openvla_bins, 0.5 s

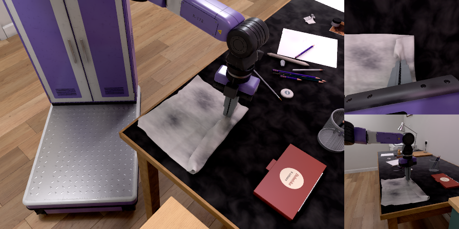R 170 -9 862, -2 64 76, 86 40 -32, 2. Camera 1436, 1 -64 -77

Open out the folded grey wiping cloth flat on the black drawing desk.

155 117 97 127 142 143 0
